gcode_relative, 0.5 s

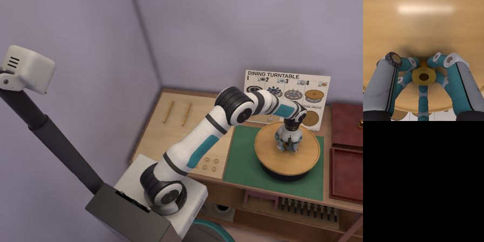R 618 -273 139, 0 1 -100, 63 78 1, 36, tips 0 -25 145, 24 -8 146, 16 21 146, -16 21 146, -24 -8 146. Base. Camera -185 -410 1352, 45 44 -78, 52 -84 -17

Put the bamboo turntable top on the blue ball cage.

G91 G1 X0.8 Y-4.2 Z-3.2 A0.0 B0.0 C0.0 S21.0
M100 (ring) 1.3 0.3 -0.1
M100 (little) 0.6 1.2 -0.6
